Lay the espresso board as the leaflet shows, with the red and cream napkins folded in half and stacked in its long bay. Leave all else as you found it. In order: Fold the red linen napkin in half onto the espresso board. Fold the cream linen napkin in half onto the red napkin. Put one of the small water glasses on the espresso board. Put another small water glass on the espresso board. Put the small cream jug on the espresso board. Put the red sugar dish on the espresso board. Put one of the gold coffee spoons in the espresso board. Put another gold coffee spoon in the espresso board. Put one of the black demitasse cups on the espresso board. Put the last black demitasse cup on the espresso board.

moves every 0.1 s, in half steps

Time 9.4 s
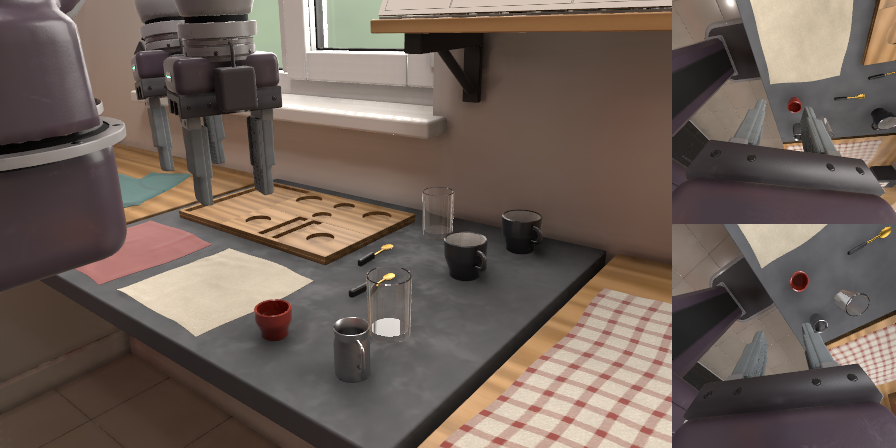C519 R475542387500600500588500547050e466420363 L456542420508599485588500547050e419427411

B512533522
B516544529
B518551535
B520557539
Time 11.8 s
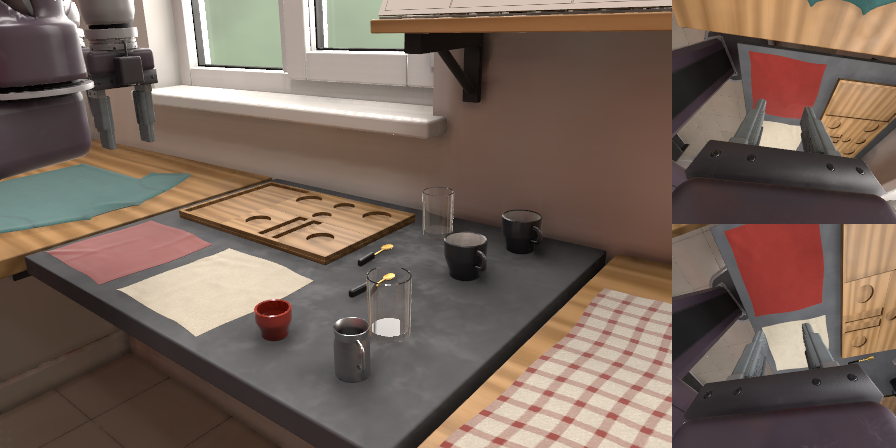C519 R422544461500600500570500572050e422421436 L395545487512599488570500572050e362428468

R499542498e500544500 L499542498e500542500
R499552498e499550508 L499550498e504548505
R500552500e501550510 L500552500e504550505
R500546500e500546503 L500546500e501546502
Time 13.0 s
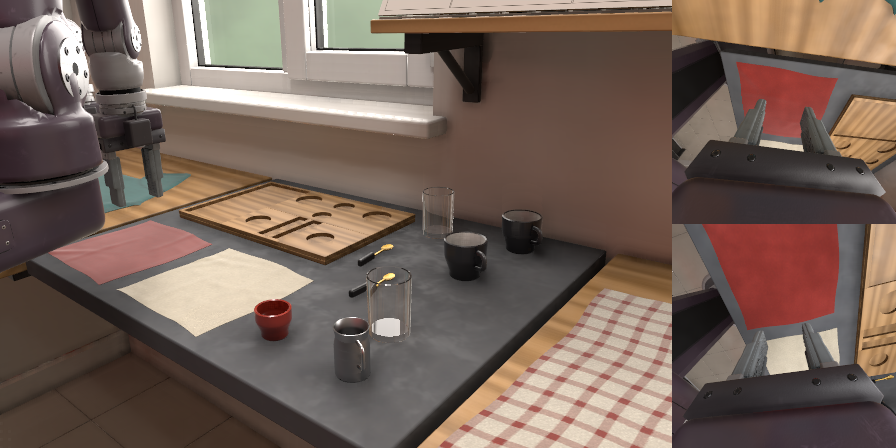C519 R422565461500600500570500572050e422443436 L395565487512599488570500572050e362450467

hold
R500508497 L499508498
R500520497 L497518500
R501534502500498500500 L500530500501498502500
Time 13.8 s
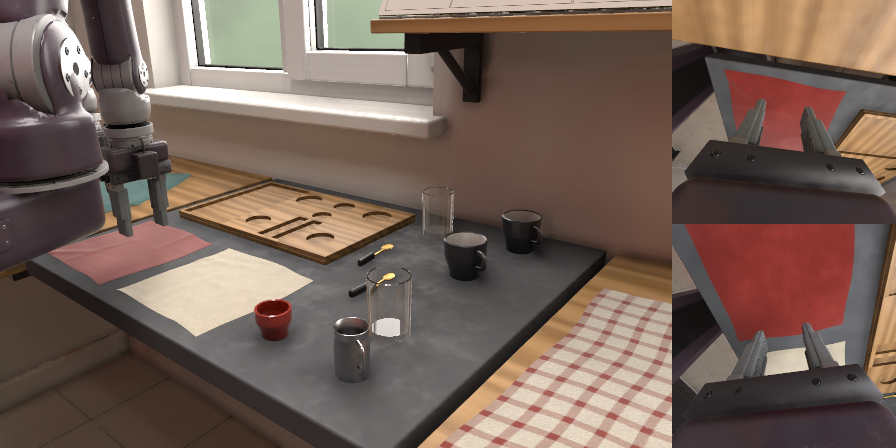C519 R422579462500600500568500573050e422452447 L395579487511599489568501573050e368458472

R501546504501498502500 L501544502503498500500
R500542503e501536541 L500540503503498500500
R498534501502498499500e500530540 L500532503503498500500e507516508
R498524501 L500522500e508520506
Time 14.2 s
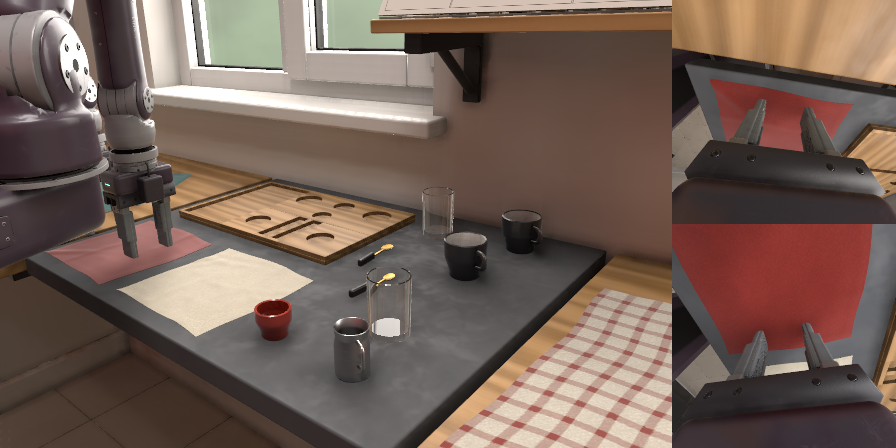C519 R422587463500600500567500574050e422460456 L395587488511599490567500574050e371464476

R499516498 L499516498501498502500
hold
hold
hold
hold
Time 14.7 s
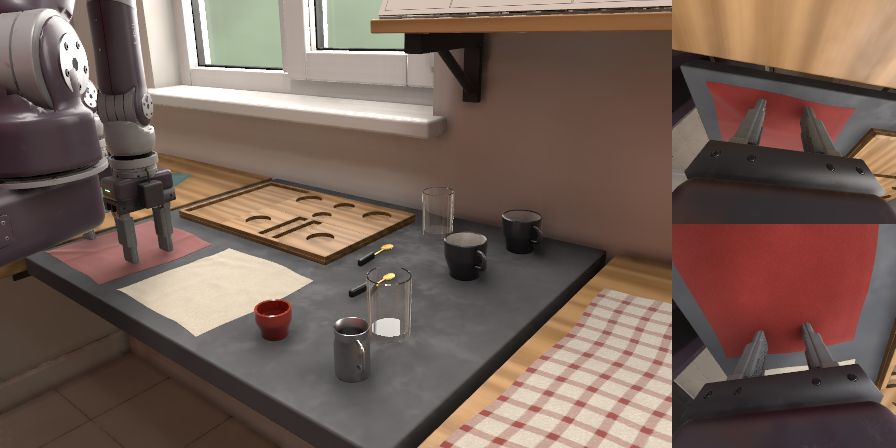C519 R422589463500600500567500574050e422462458 L395588488510599491567500575050e372466476

R500502500 L500502500
R503506503 L502506499
R503508503 L500508497
R502506499 L500506497
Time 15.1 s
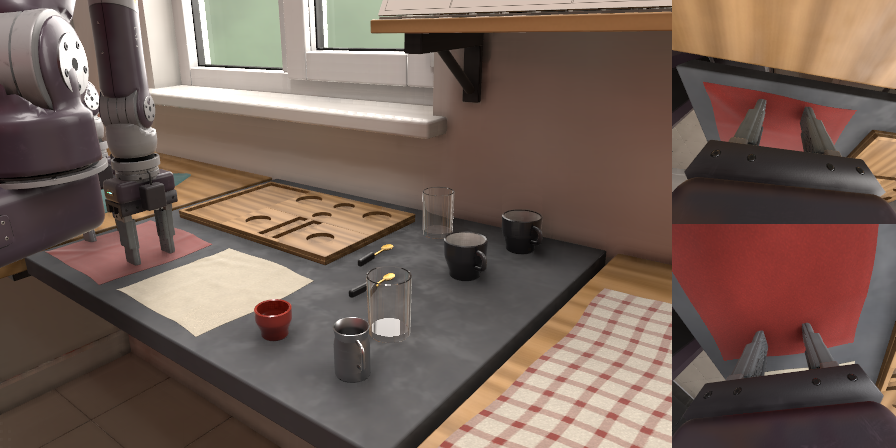C519 R423590464500600500567500574050e422463459 L395590488510599491567500575050e373467477

R500504497 L500504497
hold
hold
R500504497500498500500
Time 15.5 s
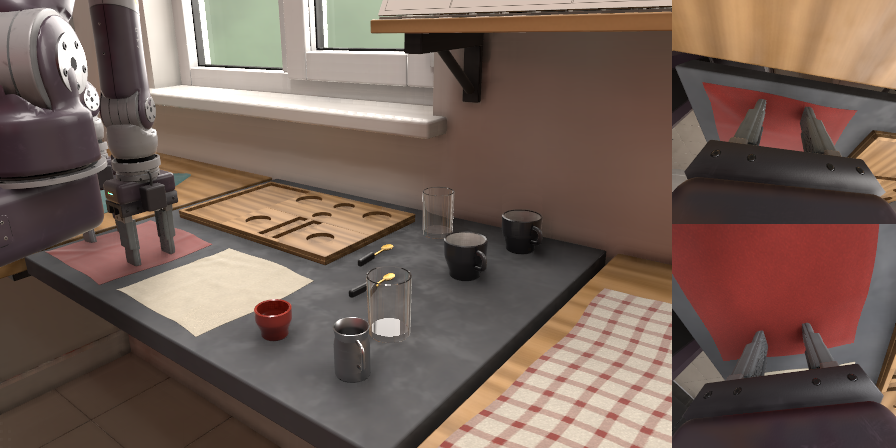C519 R423590464500600500567500574050e422463459 L395590488510599491567500575050e373467477

hold
L499502498
L499502498499500498500
R500502497
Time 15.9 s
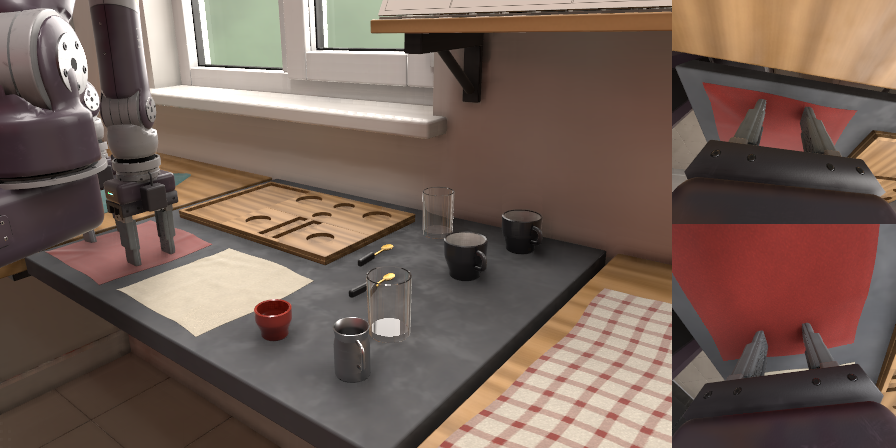C519 R423590464500600500567500574050e422463459 L395590488510599491567500575050e373467477

R500502497500500500494 L500504497500500500494
hold
R499504498 L499502498
hold
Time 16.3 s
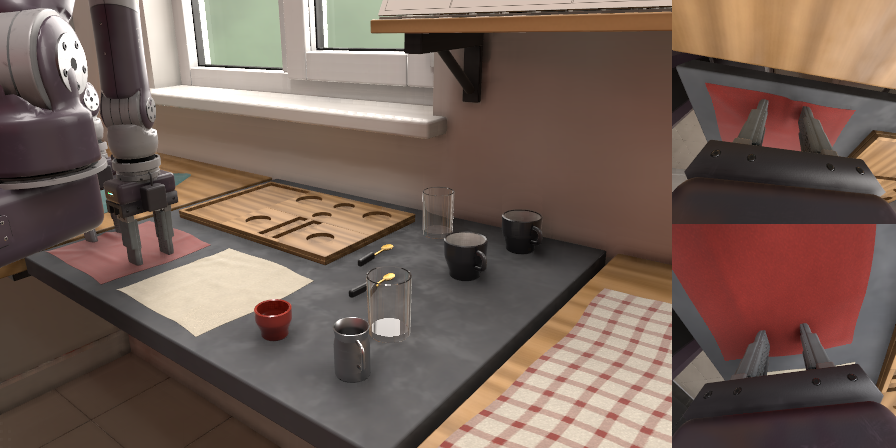C519 R423590464500600500567500574045e422463459 L395590488510599491567500575045e373467477

R500504497500500500495 L499504498500500500495
hold
R499502498
hold
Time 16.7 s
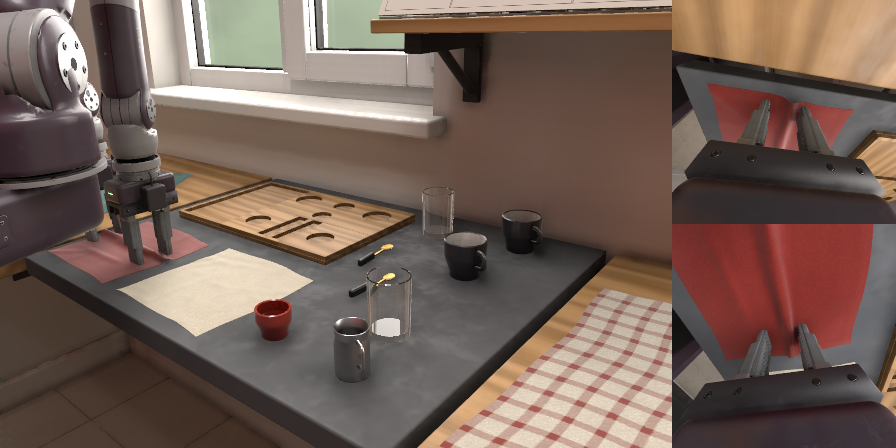C519 R423590464500600500567500574040e422463459 L395590488510599491567500575040e373467477

R500504497500500500494 L499502498500500500495
hold
hold
R500502497 L502504499
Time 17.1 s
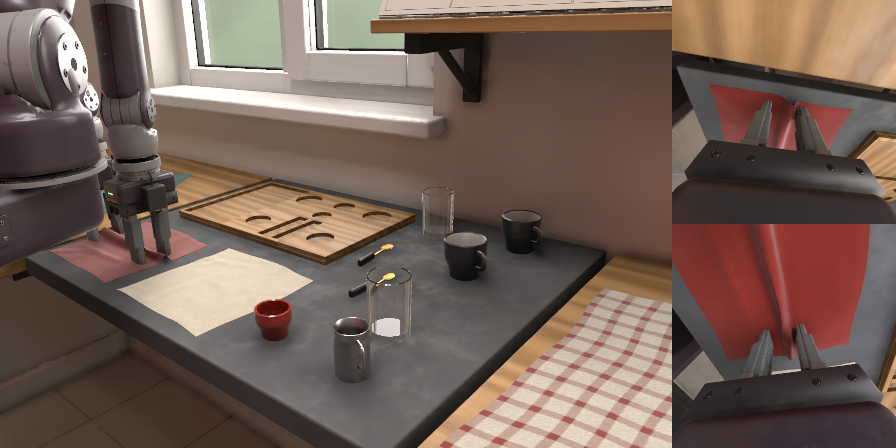C519 R423590464500600500567500574035e423463459 L395590488510599491567500575035e373467476

R499502498500498500495 L502504499500500500494
R499504498
L499502498
hold
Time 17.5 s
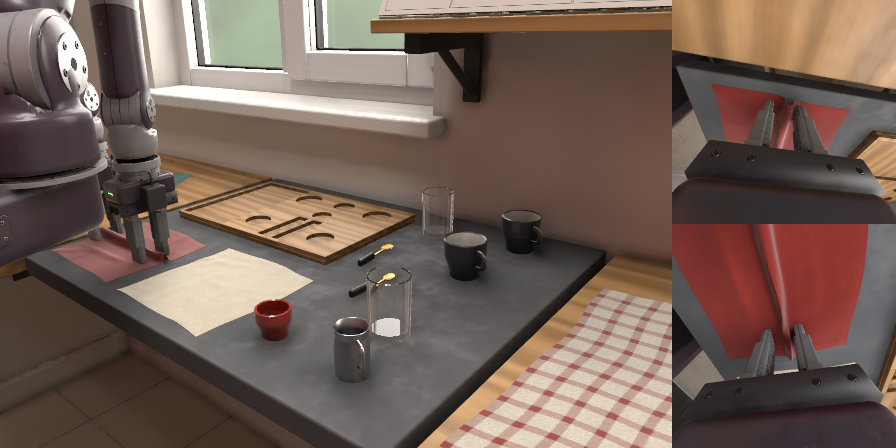C519 R423590464500600500566500575030e422463459 L395590488510599491567500575030e373467477

R499502498500500500495 L499504498499500498495
hold
hold
R500504497
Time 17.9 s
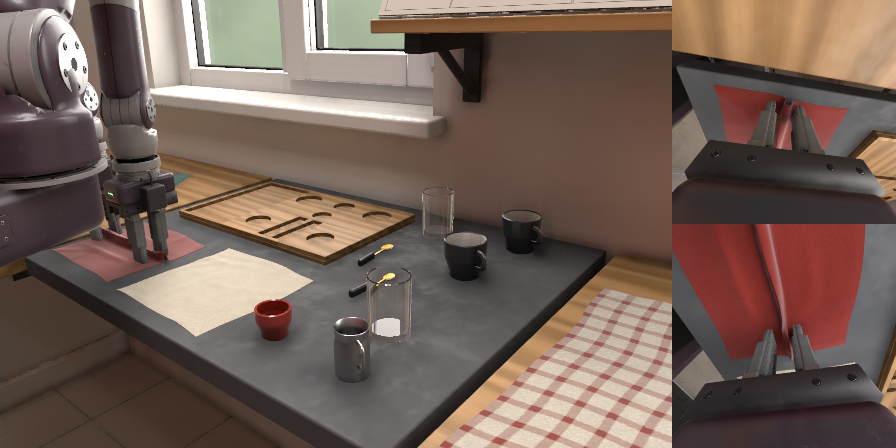C519 R422590464500600500567500575026e422463459 L395590488511599491567500575025e372467477

R500504497500500500494 L500502500500500500494
hold
L502504499
hold
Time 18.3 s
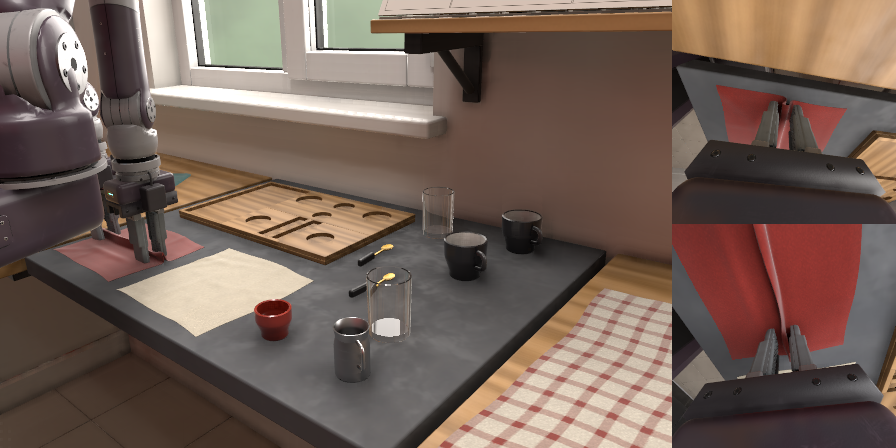C519 R422590464500600500567500575020e422463459 L395590488510599491567500575020e372467477

R500502500500500500494 L500502500500500500495
hold
R500504500
L499504498
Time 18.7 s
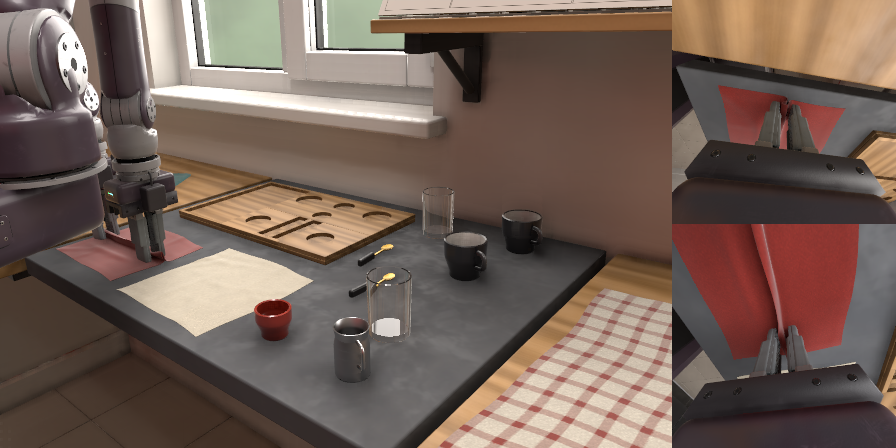C519 R423590464500600500567500575015e422463459 L395590488510599491567500575015e372467477

R499504498500500500496 L500504497500500500495
hold
R499502498500500500497 L500504500
hold
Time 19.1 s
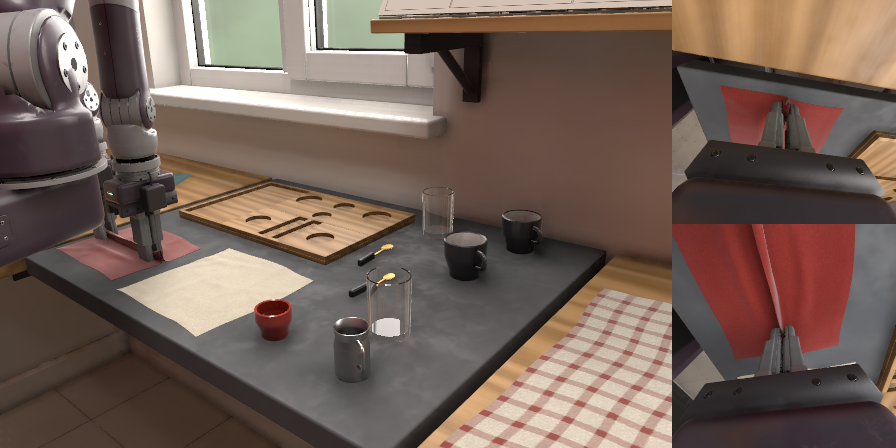C519 R422590464500600500567500574007e422463459 L395590488510599491567500575010e373467477

R502504499500500500497 L500502500500500500497
hold
R500504497500500500505
R500500500 L500500500
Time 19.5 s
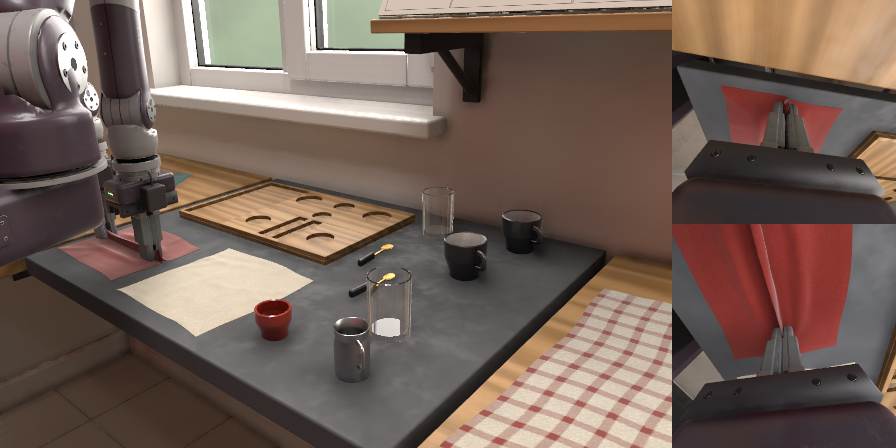C519 R423590464500600500567500574004e423463459 L395590488510599491567500575008e373467477

hold
hold
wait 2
R499500498500500500495
hold
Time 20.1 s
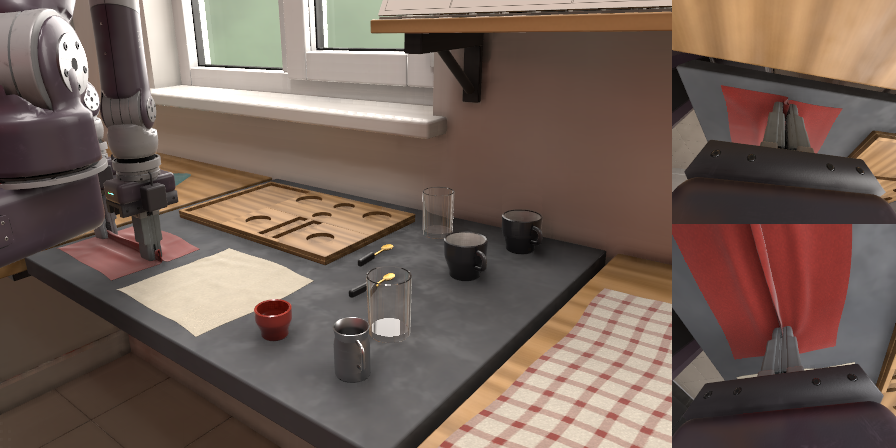C519 R423590464500600500567500574002e422463459 L395590488510599491567500575008e373467477

hold
hold
hold
hold
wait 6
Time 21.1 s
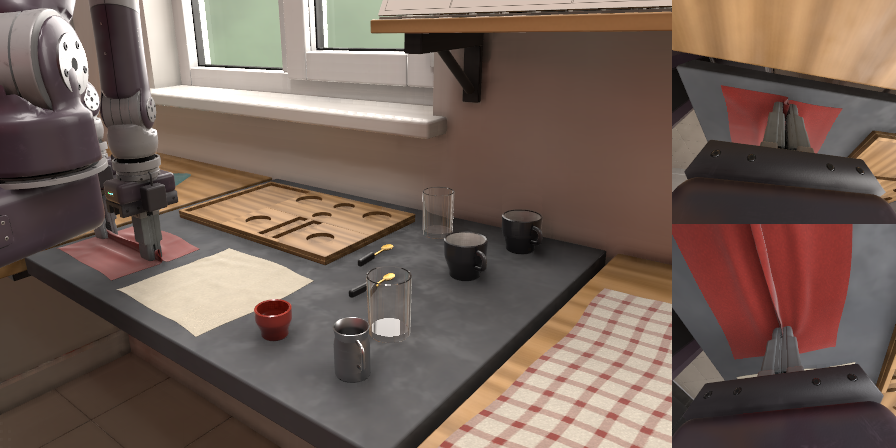C519 R423590464500600500567500575002e422463459 L395590488510599491567500575008e373467477

hold
hold
hold
hold
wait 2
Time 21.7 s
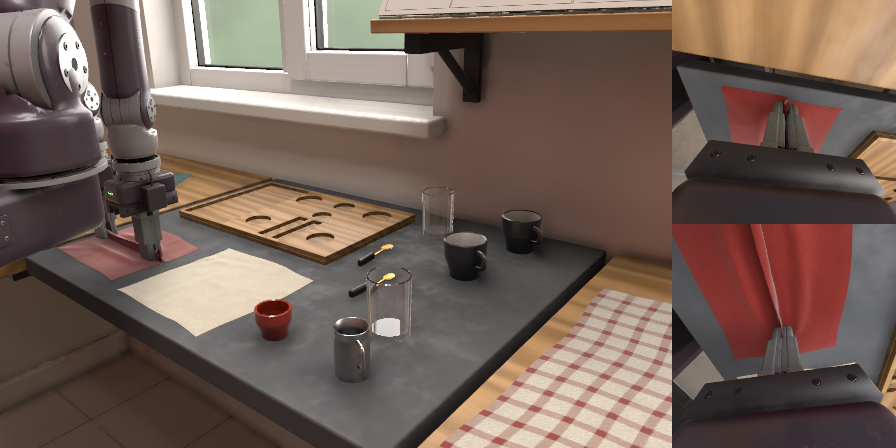C519 R423590464500600500567500574002e422463459 L395590488510599491567500575008e373467477

hold
hold
hold
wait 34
R500496497 L499496498
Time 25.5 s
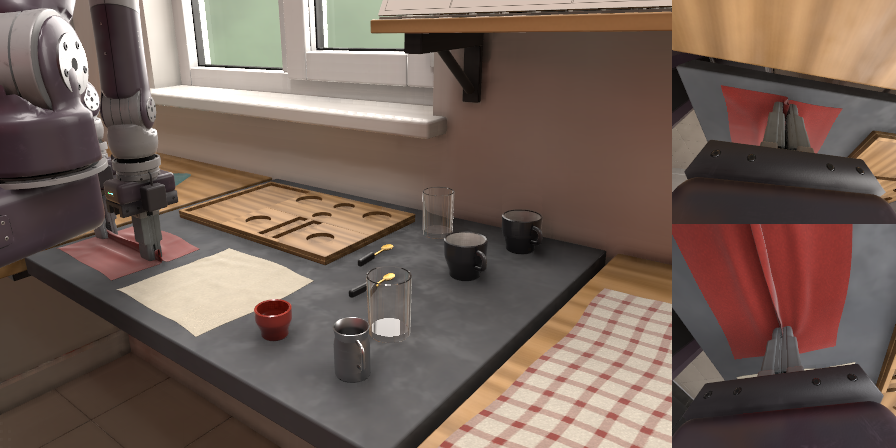C519 R423590464500600500567500574002e422463459 L395590488510599491567500575008e373467477

R499492498 L499492498
R499486498 L500486497
R499482498 L500482497
R500476500 L500476497
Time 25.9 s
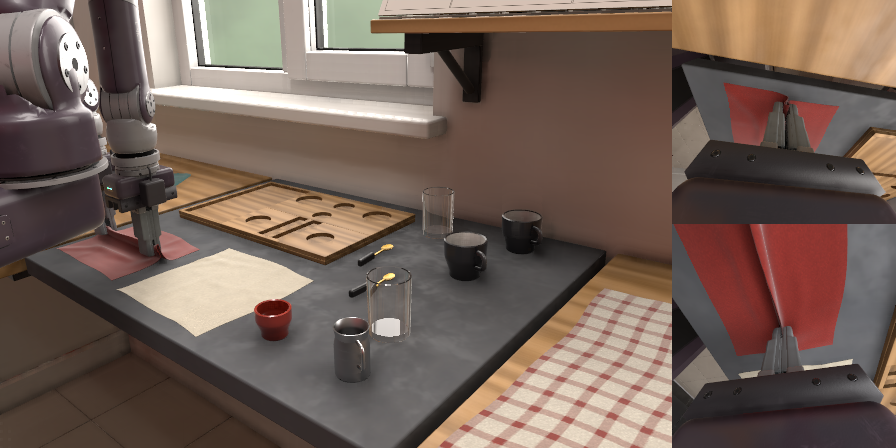C519 R422588464500600500567500574002e422461457 L395587488510599491567500575008e372465476

R500472500 L499472496
R502468499e501474470 L499468498
R500464497e501470465 L499464498
R500460497e500470466 L499462498
